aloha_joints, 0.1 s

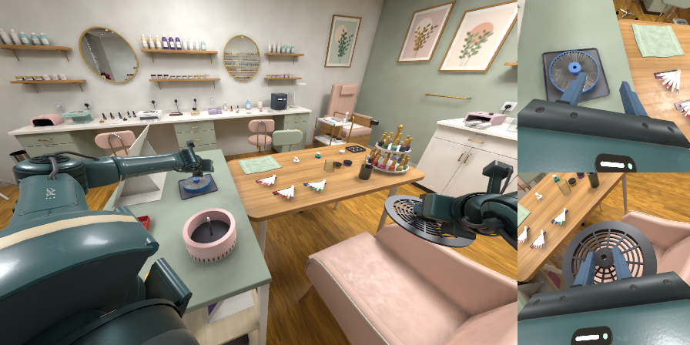R joints 56 18 -42 102 -153 86 34, 602 -67 235, 74 22 -64, 27 -96 -1, 30. L joints 96 90 -111 87 -136 41 65, 478 684 137, 59 51 -63, 66 -75 1, 60. Torso joints 377. Base. Head 39 30. Camera 100 57 529, 67 54 -51, 63 -78 0
[1.672, 1.573, -1.937, 1.511, -2.370, 0.707, 1.139, 0.55, 0.977, 0.321, -0.733, 1.779, -2.669, 1.494, 0.591, 0.28, 0.377, 0.000, 0.000, 0.000, 0.682, 0.532]

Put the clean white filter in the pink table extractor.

[1.598, 1.529, -1.970, 1.320, -2.297, 0.539, 1.092, 0.55, 0.977, 0.321, -0.733, 1.779, -2.669, 1.494, 0.591, 0.00, 0.377, 0.000, 0.000, 0.000, 0.679, 0.531]
